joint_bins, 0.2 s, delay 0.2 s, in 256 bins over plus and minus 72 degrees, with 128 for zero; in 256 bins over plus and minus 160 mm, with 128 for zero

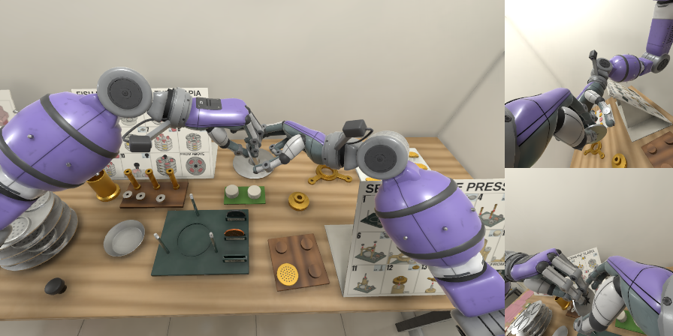R joints 29 30 -20 118 69 -55 48, 423 -7 302, -16 89 -43, 98 17 0, 61, tips 15 9 124, 24 85 126, 7 85 126, -10 41 60. L joints 60 41 -46 110 95 -56 -31, 420 6 315, 7 -42 -90, -16 89 -43, 0, tips 15 -40 124, 24 -53 125, 7 -53 125, -10 -43 56. Torso joints 526. Base. Head 0 48. Camera 99 0 620, 67 0 -74, 0 -100 0

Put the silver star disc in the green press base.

128 129 129 128 130 128 127 179 128 127 128 128 129 128 128 129 128 128 128 128 128 128 128 128 128 128 128 1 128 128 128 128 128 128 128 128 128 128 128 128 128 128 128 128 128 128
